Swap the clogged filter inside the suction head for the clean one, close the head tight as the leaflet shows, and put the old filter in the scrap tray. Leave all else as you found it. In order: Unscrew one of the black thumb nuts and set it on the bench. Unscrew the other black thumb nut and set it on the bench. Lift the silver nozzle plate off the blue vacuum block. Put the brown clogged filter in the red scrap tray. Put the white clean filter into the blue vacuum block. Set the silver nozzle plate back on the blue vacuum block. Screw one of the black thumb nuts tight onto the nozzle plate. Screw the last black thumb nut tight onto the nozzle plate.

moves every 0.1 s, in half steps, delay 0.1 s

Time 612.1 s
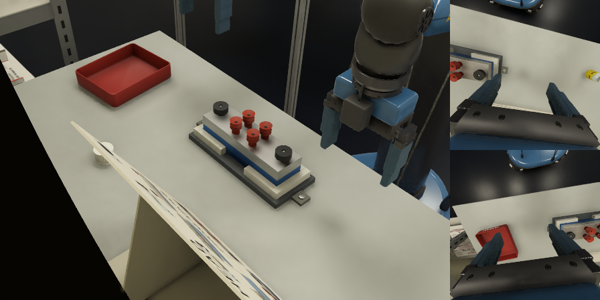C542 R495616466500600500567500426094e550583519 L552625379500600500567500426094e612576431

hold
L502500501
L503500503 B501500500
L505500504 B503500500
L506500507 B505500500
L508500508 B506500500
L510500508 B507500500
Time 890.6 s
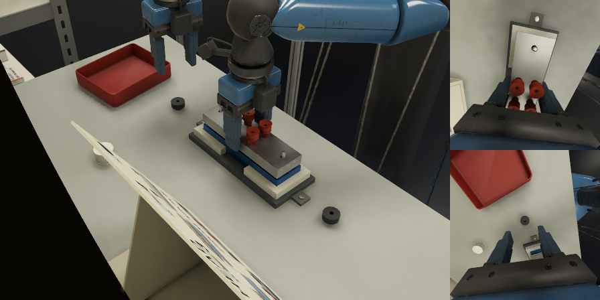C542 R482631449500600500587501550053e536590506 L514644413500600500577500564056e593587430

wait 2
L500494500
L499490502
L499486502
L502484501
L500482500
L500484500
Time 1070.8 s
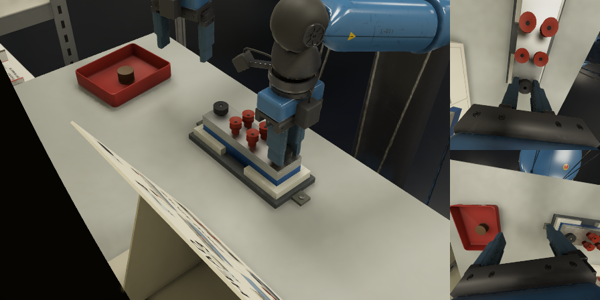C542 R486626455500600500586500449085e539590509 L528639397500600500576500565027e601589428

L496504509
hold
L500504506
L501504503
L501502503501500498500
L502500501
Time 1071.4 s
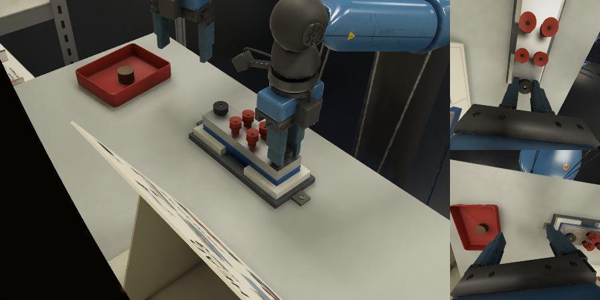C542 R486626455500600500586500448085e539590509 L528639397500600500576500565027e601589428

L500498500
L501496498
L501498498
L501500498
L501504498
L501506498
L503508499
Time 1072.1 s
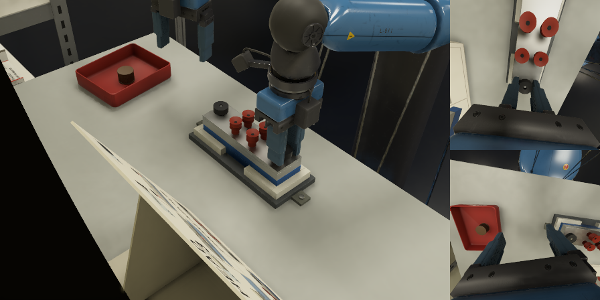C542 R486626455500600500586500448085e539590509 L528639396500600500576500565027e601589428

hold
L503506497
L503506493
hold
L503506493
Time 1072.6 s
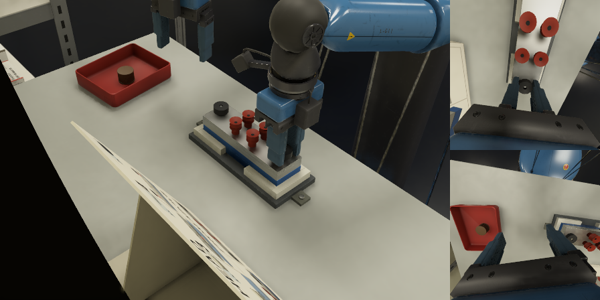C542 R486626455500600500586500448085e539590509 L528639396500600500576500565027e601589428

hold
L500506494
L500506496500500500500
L501506498
hold
L501504498
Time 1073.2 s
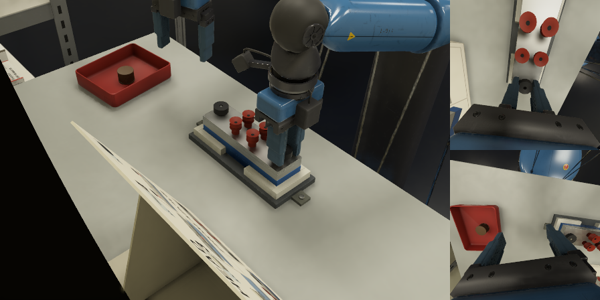C542 R486626455500600500586500449085e539590509 L528639396500600500576500565027e601589428

L499502497
L501498498
L500498500
L501502503
L501504503
L501506503
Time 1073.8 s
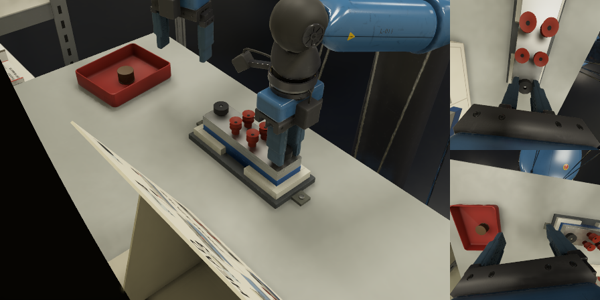C542 R486626455500600500586500449085e539590509 L528639396500600500576500565027e601589428

L500506504
L502506505
L505506509
hold
L505506509
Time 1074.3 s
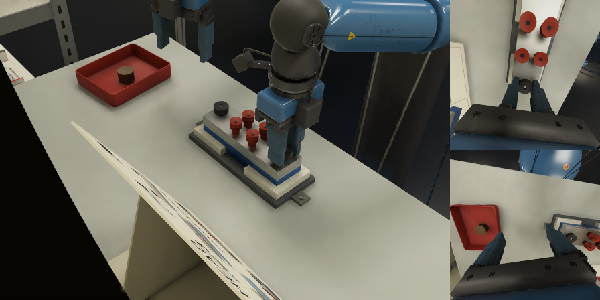C542 R486626455500600500586500449085e539590509 L529639396500600499576500565027e601589428

L509506510
L509504510
L508506508
L507506505
L506506502
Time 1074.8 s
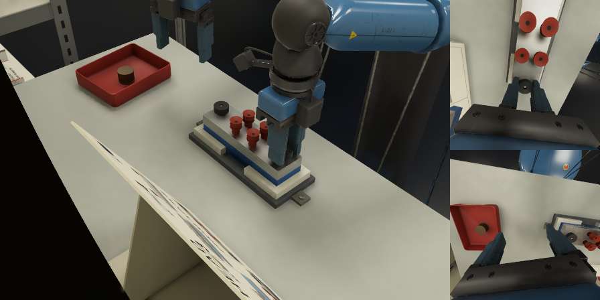C542 R485626455500600500586500449085e539590509 L529639397499600499576501565027e602589429

L503506499
hold
L501506498
hold
L499504497
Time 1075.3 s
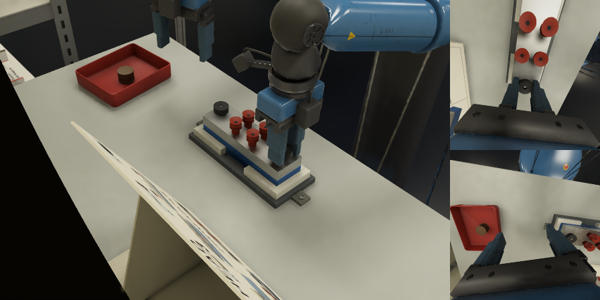C542 R486626455500600500586500449085e539590509 L529639396500600500576500565027e601589428

hold
L501506498500498500500
hold
L503506497
L504506495
L507504494
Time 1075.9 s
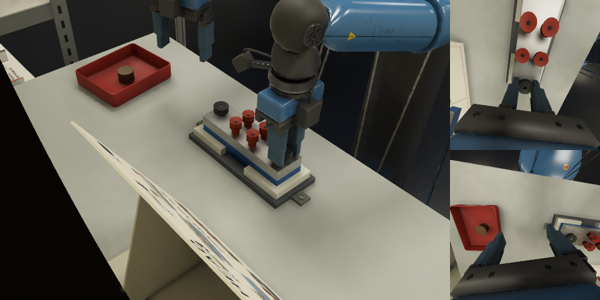C542 R486626455500600500586500448085e539590509 L528639396500600500576500565027e601589428

L507506494
L508506492
L508504490
L508502492
L506500496
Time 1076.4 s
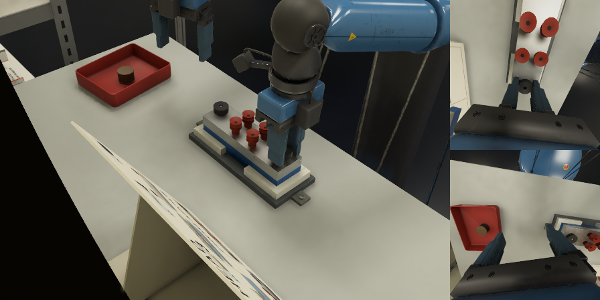C542 R485626455500600500586500448085e539590509 L529639396500600500576500565027e601589428

L503498499
L503502499
L503504499
L503506499
hold
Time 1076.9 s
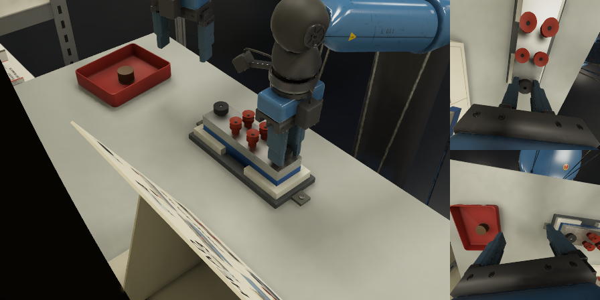C542 R486626455500600500586500449085e539590509 L529639396500600500576500565027e601589428

L502506501
L502506501500502500500
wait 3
L501506498
hold
L500504496
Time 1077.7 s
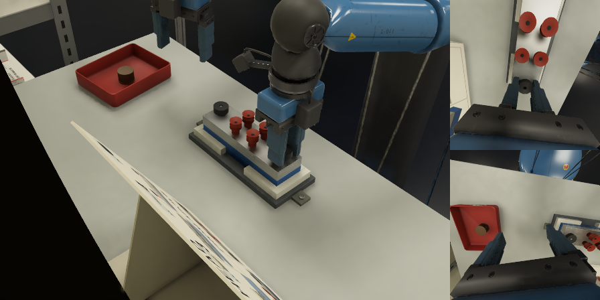C542 R486626455500600500586500449085e539590509 L529639396500600500576500565027e601589428

L498504495
L497506492
L495506491
L496504490
hold
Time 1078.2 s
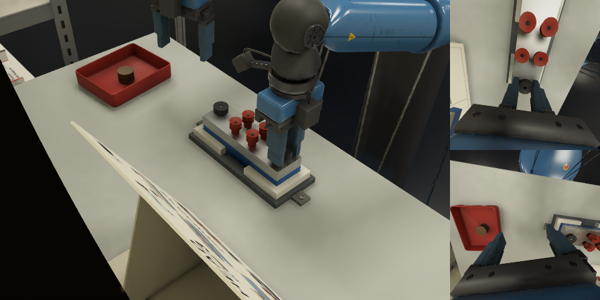C542 R486626455500600500586500449085e539590509 L528639396500600500576500565027e601588428

L497506492
L497506497
L498504499
L500504500
L501504503
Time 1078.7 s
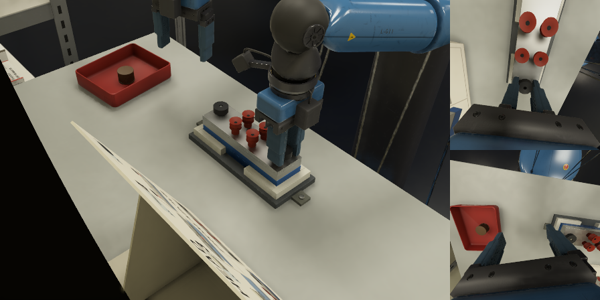C542 R486626455500600500586500449085e539590509 L528639396500600500576500565027e601589428

L503506503
hold
L503504503
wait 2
L501506503
L498506504500502500500
hold
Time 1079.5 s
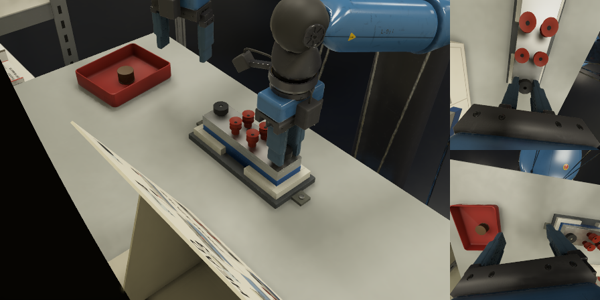C542 R486626455500600500586500449085e539590509 L528639396500600500576500565027e601589428

L496504505
L493504506
L493506506500500500500
L492506508
L492504508
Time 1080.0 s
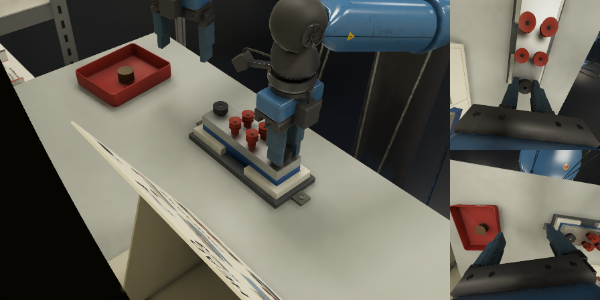C542 R486626455500600500586500449085e539590509 L528639396500600500576500564027e601589428

L495500507
L497498503
L499498502
L500500500
L500502500
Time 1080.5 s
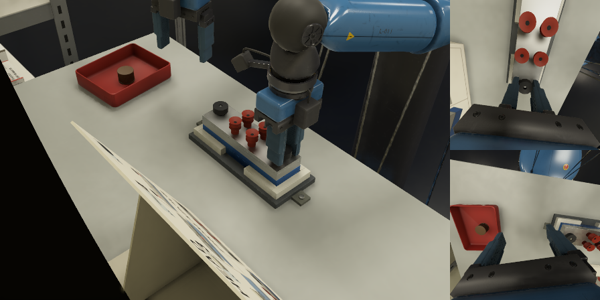C542 R486626455500600500586500448085e539590509 L528639396500600500576500564027e601589428

L500506500
hold
hold
hold
hold
L500506500500498500500
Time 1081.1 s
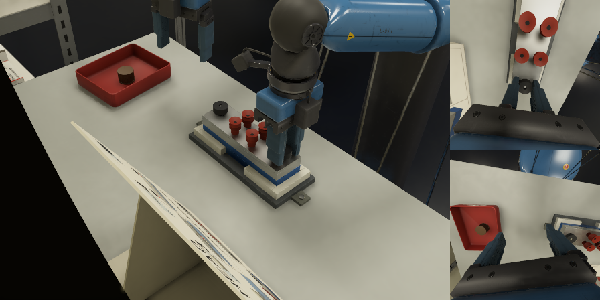C542 R486626455500600500586500449085e539590509 L528639396500600500577500564027e601589428

L502506501
hold
L499506502
L500506504
L502504505
L501504507
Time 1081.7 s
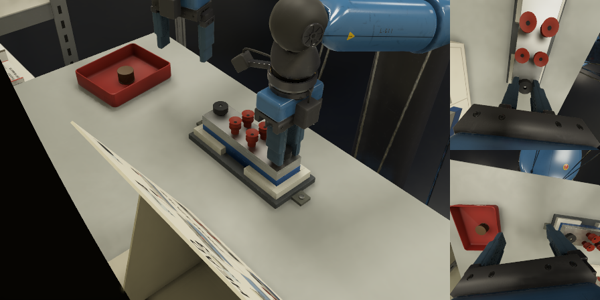C542 R486626455500600500586500449085e539590509 L528639396500600500576500565027e601589428

L502506510
L504506510
L506504511
hold
L504506506
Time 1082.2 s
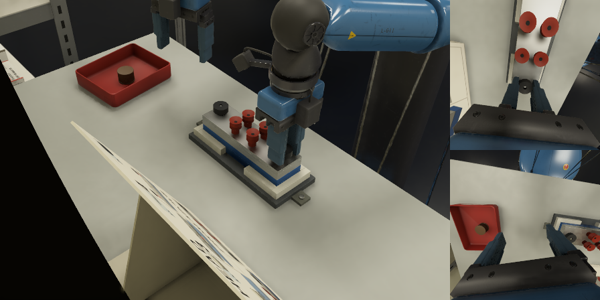C542 R486626454500600500586500449085e539590509 L529639397500600499576501565027e602589428

L503506503
L502506501
L503504499
L501504498
L501506498
hold
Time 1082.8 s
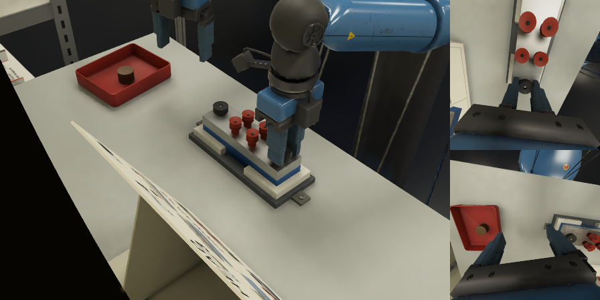C542 R486626455500600500586500448085e539590509 L528639397500600500576500565027e601589428

hold
L502506496500500500505
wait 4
L501506498
hold
hold
hold
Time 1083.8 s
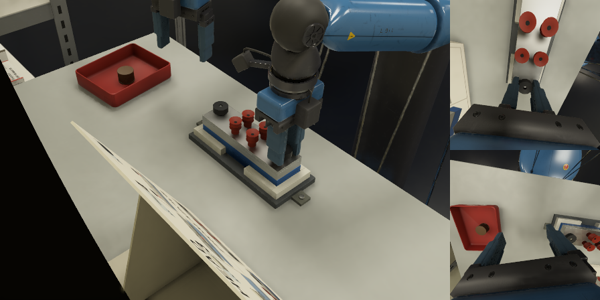C542 R486626455500600500586500449085e539590509 L528639397500600500576500565027e601589428

hold
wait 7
L502506496500506500500
L502506496500518500500
L501506498500528500500
L501506498500530500500
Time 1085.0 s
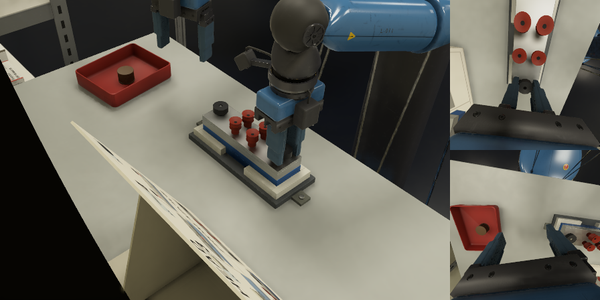C542 R486626455500600500586500449085e539590509 L528639397500600500582500558027e601589428

L501506498500530500500
L501506498500530500500
L501506498500530500500
L501506498500530500500
L501506498500532500500
